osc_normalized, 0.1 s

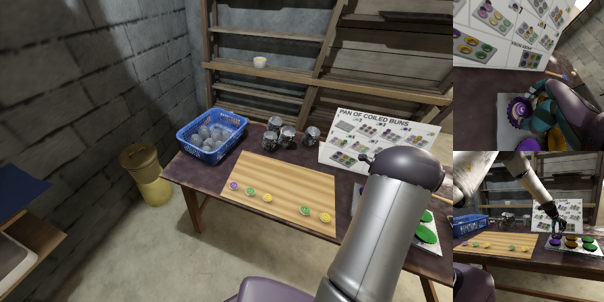R 670 -267 59, 0 0 -100, 72 -69 0, 46, tips 15 17 125, 24 77 126, 6 77 125, -10 40 66, -22 39 59. Camera 19 182 744, 66 26 -70, 36 -93 0

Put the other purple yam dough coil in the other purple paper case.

[-0.022, 0.074, 0.055, 0.001, 0.000, 0.027, -0.28, 0.000, 0.000, 0.000, 0.000, 0.000, 0.000, 0.000, 0.000, 0.000, 0.000, 0.000, 0.000, 0.000, 0.000, 0.000]
